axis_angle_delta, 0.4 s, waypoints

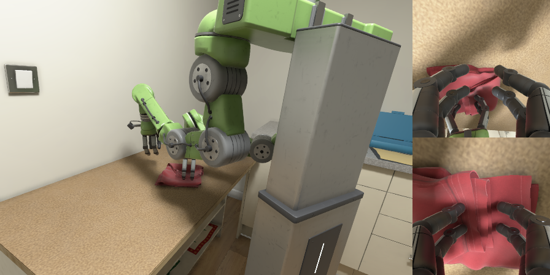R 408 94 24, 3 -2 -100, -88 47 -4, 45, tips 18 -30 147, 18 30 147, -18 30 147, -18 -30 147. L 505 228 120, 12 -22 -97, 86 -46 21, 35, tips 18 25 146, 18 -25 147, -18 -25 146, -18 25 147. Base. Camera -399 508 466, 82 -50 -28, -49 -87 10

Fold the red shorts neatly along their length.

right position: 0.0 0.0 -0.4; rotation: 0.16 0.99 -0.05 0.1; gripper: 4.6; thumb: 0.1 -0.1 -0.1; index: 0.0 -0.1 0.0; middle: 0.0 -0.1 0.0; ring: 0.0 0.0 0.0
left position: 0.0 0.0 0.0; gripper: 3.4; thumb: 0.0 0.0 0.0; index: 0.0 0.0 0.0; middle: 0.0 0.0 0.0; ring: 0.0 0.0 0.0
